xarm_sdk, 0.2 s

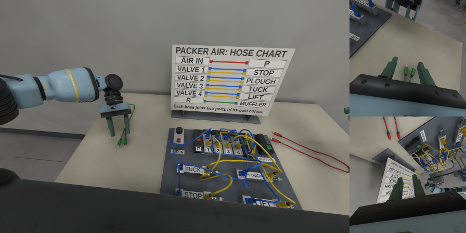R 464 -519 251, 26 70 -67, -94 34 0, 25. L 427 268 90, -70 -22 -68, -28 96 -3, 53. Base. Head 5 50. Camera 174 7 523, 64 6 -76, 9 -100 0
right.set_servo_cartesian([463.6, -518.6, 251.4, 180.0, 48.0, -110.2])
right.set_gripper_position(194)
left.set_servo_cartesian([427.1, 268.1, 89.6, -177.6, -47.2, -165.8])
left.set_gripper_position(411)
base.move(0.0, 0.0, 0.0)
head.move(5.4, 49.9)

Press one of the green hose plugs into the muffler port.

right.set_servo_cartesian([463.9, -518.9, 251.4, 180.0, 48.0, -110.2])
left.set_servo_cartesian([427.0, 269.1, 88.7, -177.8, -47.3, -165.3])
base.move(0.0, -0.1, 0.0)
